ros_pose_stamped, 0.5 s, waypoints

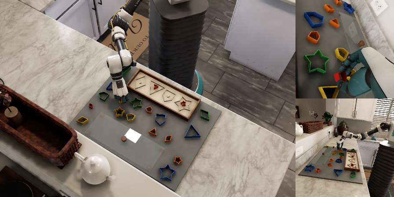R 500 -533 81, 0 -1 -100, 100 -3 0, 18, tips 15 29 124, 24 62 125, 7 63 125, -10 41 59, -21 40 54. Base. Camera 1462 -740 1642, -50 18 -85, 33 94 1
pose: {position: {x: 0.5001, y: -0.5332, z: 0.0810}, orientation: {x: 0.717, y: 0.697, z: -0.003, w: 0.005}}
gripper: {position: 0.0182}
thumb: {thumb_x: 0.0147, thumb_y: 0.0293, thumb_z: 0.1238}
index: {index_x: 0.0237, index_y: 0.0619, index_z: 0.1252}
middle: {middle_x: 0.0066, middle_y: 0.0631, middle_z: 0.1248}
ring: {ring_x: -0.0099, ring_y: 0.0409, ring_z: 0.0591}
little: {little_x: -0.0214, little_y: 0.0399, little_z: 0.0538}
base: {forward: 0.0000, left: 0.0000, turn_left: 0.000}

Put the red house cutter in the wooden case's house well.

pose: {position: {x: 0.5185, y: -0.4142, z: 0.0801}, orientation: {x: 0.438, y: 0.899, z: 0.000, w: 0.002}}
gripper: {position: 0.0042}
thumb: {thumb_x: 0.0157, thumb_y: 0.0397, thumb_z: 0.1210}
index: {index_x: 0.0229, index_y: 0.0578, index_z: 0.1245}
middle: {middle_x: 0.0065, middle_y: 0.0585, middle_z: 0.1231}
ring: {ring_x: -0.0099, ring_y: 0.0421, ring_z: 0.0566}
little: {little_x: -0.0214, little_y: 0.0411, little_z: 0.0514}
base: {forward: -0.0007, left: -0.0003, turn_left: 0.000}
